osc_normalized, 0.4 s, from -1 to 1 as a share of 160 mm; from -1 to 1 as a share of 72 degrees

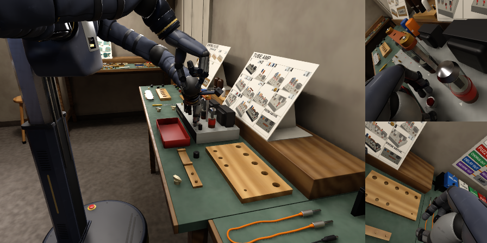R 460 -331 312, 0 0 -100, 100 0 0, 6, tips 15 32 124, 15 62 125, 6 43 74, -10 40 66, -21 39 60. L 513 1 72, 1 10 -100, -17 -98 -10, 30, tips 13 -24 125, 24 -69 126, 6 -69 125, -10 -40 66, -21 -39 59. Base. Camera 402 -915 450, 5 92 -38, 100 -6 0

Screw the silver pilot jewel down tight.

[0.000, 0.000, 0.000, 0.000, 0.000, 0.000, 0.87, 0.000, 0.000, 0.000, 0.000, 0.000, 0.000, 0.000, 0.000, 0.000, 0.000, 0.000, 0.000, 0.000, 0.000, 0.000, -0.005, -0.005, 0.000, -0.002, 0.002, 0.253, 0.61, 0.001, -0.044, -0.002, 0.000, 0.042, 0.001, 0.000, 0.024, 0.000, 0.000, 0.000, 0.000, 0.000, 0.000, 0.000, 0.000, 0.000, 0.000]
